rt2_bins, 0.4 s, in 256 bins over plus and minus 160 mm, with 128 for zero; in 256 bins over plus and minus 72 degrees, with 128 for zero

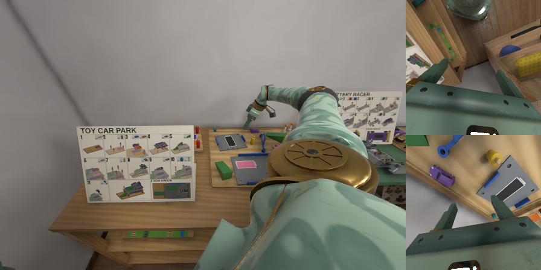R 324 -771 94, 28 0 -96, -7 100 -2, 78. L 386 138 263, -1 -1 -100, -1 100 -1, 110. Base. Head -54 39. Camera 142 -70 544, 46 -63 -62, -81 -59 0

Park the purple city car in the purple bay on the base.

0 102 87 132 128 124 66 74 128 128 128 128 128 128 0 128 128 128 128 128
